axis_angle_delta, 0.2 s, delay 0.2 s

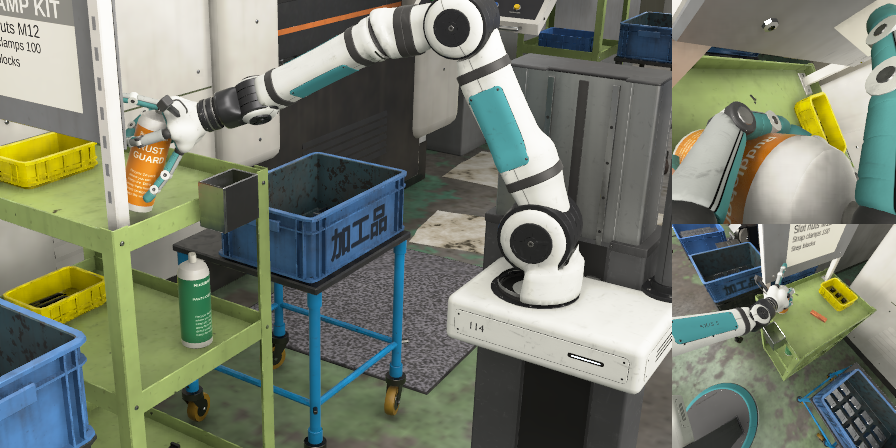R 270 -720 1029, 49 -81 -32, -86 -52 0, 4, tips 0 -5 140, 94 -31 143, 4 6 139, -6 17 141, -104 -35 136. Camera 1400 523 1523, -76 -53 -37, -57 82 0

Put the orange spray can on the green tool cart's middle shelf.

position: 0.1 0.1 0.7; rotation: 0.55 0.83 -0.02 0.6; gripper: 0.0; thumb: 0.0 1.9 -1.4; index: -0.3 0.1 0.1; middle: -0.5 -0.9 -0.7; ring: 0.4 -1.8 -0.8; little: 0.6 0.3 0.5
